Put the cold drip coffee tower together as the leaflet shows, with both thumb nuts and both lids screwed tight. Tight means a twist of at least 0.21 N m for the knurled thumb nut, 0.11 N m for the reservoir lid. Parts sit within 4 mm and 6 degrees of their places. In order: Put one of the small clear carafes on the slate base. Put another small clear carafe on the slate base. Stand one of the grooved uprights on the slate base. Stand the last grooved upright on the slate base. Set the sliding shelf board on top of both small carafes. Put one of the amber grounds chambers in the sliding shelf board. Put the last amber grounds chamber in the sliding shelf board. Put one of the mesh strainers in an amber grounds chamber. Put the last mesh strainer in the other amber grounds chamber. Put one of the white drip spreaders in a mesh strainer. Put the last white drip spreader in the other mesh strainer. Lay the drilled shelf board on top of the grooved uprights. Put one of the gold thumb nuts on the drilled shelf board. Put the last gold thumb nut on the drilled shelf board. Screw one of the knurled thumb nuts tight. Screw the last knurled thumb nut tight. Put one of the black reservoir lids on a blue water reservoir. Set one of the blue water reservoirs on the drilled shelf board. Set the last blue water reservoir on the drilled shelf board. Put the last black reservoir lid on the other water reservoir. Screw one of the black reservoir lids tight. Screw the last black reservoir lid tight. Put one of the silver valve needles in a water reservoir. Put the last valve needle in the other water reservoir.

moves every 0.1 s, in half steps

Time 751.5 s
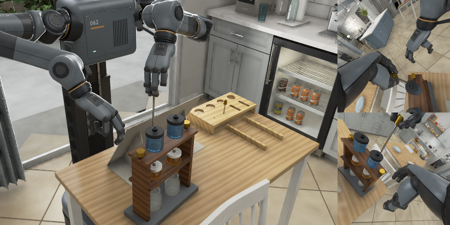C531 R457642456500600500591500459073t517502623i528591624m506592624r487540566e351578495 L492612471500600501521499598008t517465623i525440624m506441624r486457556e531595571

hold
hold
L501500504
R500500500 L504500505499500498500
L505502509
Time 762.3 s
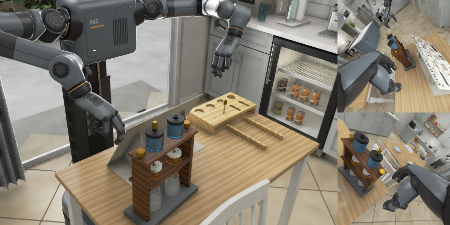C531 R457642456500600500591500459073t517502623i528591624m506592624r487540566e351578495 L556632557501600500549500587040t517481623i526425624m506425625r487460566e543594659

L549518580502504499500e470462549
L547520579500504500500
L542522578
L539526580
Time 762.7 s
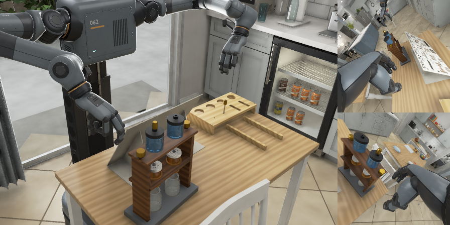C531 R457642456500600500591500459073t517502623i528591624m506592624r487540566e351578495 L565636574501600499551500586040t517481623i526425624m506425625r487460566e536588668

L536530583
L532536584
L530542580502498499500
L528546579502496499500
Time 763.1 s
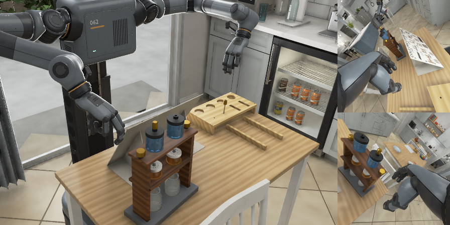C531 R457642456500600500591500459073t517502623i528591624m506592624r487540566e351578495 L572644591501600499550500586040t517481623i526425624m506425625r487460566e530594676

L525550582503496501500
L522552579503496501500
L521552577502496499500e472522523
L518556574502494499500
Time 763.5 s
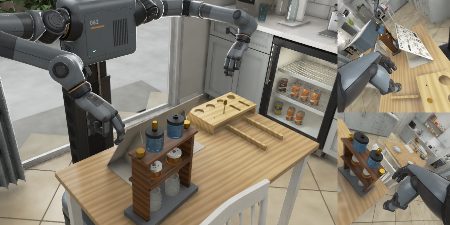C531 R457642456500600500591500459073t517502623i528591624m506592624r487540566e351578495 L576655609501600500548500588040t517481623i526425624m506425625r487460566e523601682

L513562567502490499500
L508568559500488500500
L504576547500484500500e476520515
L503578537502482499500
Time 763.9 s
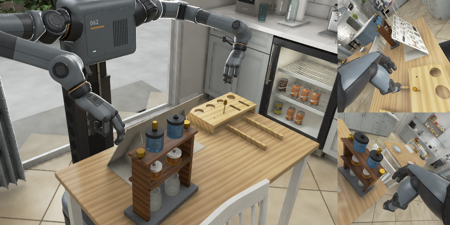C531 R457642456500600500591500459073t517502623i528591624m506592624r487540566e351578495 L578671620500600500538500592040t517481623i526425624m506425625r487460566e517607686

L500574525502482499500
L498568518500484500500
L498560513500486500500
L500550511499488498500
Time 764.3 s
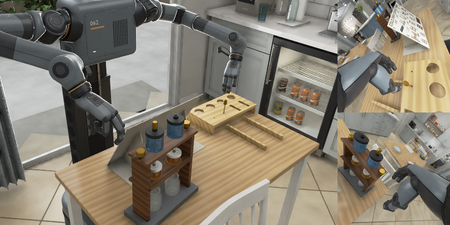C531 R457642456500600500591500459073t517502623i528591624m506592624r487540566e351578495 L578685624500600500527500596040t517481623i526425624m506425625r487460566e514612687

L499540509499490498500e492510501
L498530507500492500500
L499522504500494500500
L501512502
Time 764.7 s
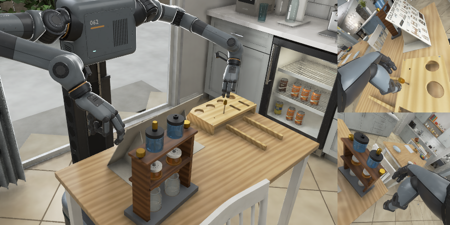C531 R457642456500600500591500459073t517502623i528591624m506592624r487540566e351578495 L578691626500600500522500598040t517481623i526425624m506425625r487460566e512614687

hold
hold
L500504500
L498510501
L498516501
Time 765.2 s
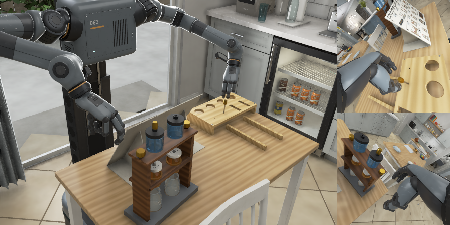C531 R457642456500600500591500459073t517502623i528591624m506592624r487540566e351578495 L578692626500600500522500598040t517481623i526425624m506425625r487460566e512615687

L500520500
L500526500
L500528500
L500526500
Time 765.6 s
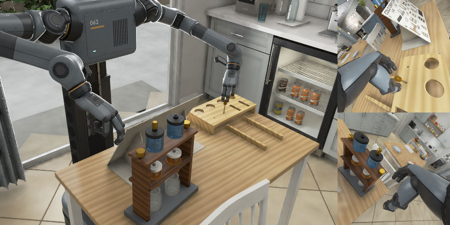C531 R457642456500600500591500459073t517502623i528591624m506592624r487540566e351578495 L578698626500600500522500598040t517481623i526425624m506425625r487460566e513618685

L500524500
L500520500
L500516500
L500510500
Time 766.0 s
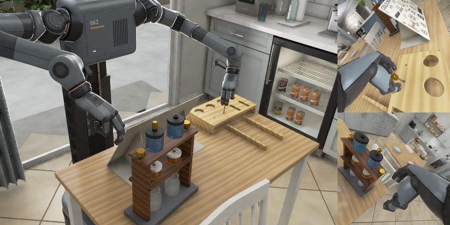C531 R457642456500600500591500459073t517502623i528591624m506592624r487540566e351578495 L578702626500600500522500598040t517481623i526425624m506425625r487460566e513620684

L500508500
hold
hold
hold
L499500498t500495500i500504500m500506500
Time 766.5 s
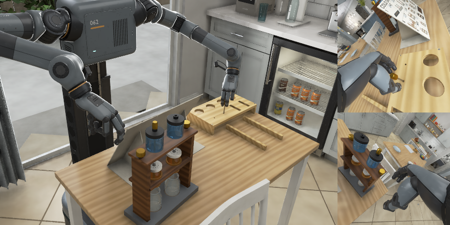C531 R457642456500600500591500459073t517502623i528591624m506592624r487540566e351578495 L578703626500600500522500598040t517481624i526425624m506425625r487460566e513621684

hold
Li500504500m500506500
Lt500496500i500504500m500506499
L500500500t500496500i500504500m500506500
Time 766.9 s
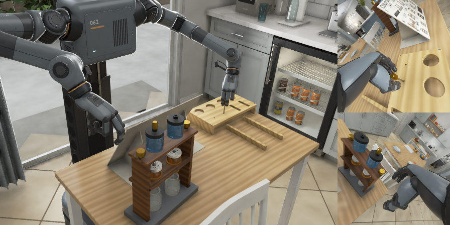C531 R457642456500600500591500459073t517502623i528591624m506592624r487540566e351578495 L578703625500600500522500598027t517476624i526430624m506433625r487460566e513621683

Lt500496500i500504500m500505500
Lt500496500i500504500m500505500
Lt500496500i500504500m500505500
Lt500496500i500504500m500505500
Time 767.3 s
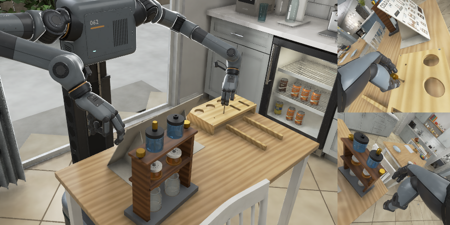C531 R457642456500600500591500459073t517502623i528591624m506592624r487540566e351578495 L578703625500600500522500598017t517471624i525435624m506440625r487460566e513621683

Lt500496500i500504500m500505500
Lt500496500i500504500m500506500
Lt499500500i500504500m500500499
Li500504500
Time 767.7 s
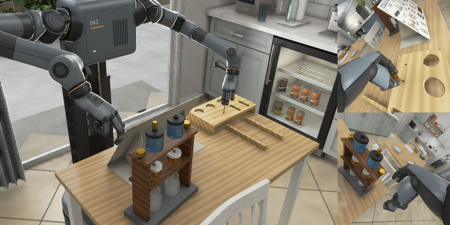C531 R457642456500600500591500459073t517502623i528591624m506592624r487540566e351578495 L578703625500600500522500598012t517470624i525440625m506442625r487460566e513621683

Li500505500
Lt501494498i500501499m500504499
Lt502487497i500502499m500507499r500500498
Lt502488497m500506499r500500497
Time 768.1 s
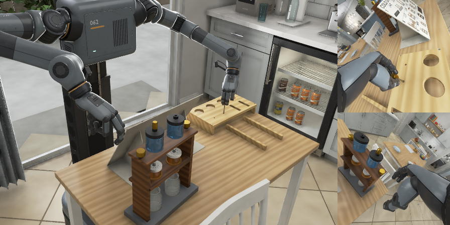C531 R457642456500600500591500459073t517502623i528591624m506592624r487540566e351578495 L578703625500600500522500598010t517468623i525440625m506443625r487460565e513621683

Lt501488497i500504499m500506498
Li500505498m500506497r500500497
L500494500i500506498r500500497
L500484500
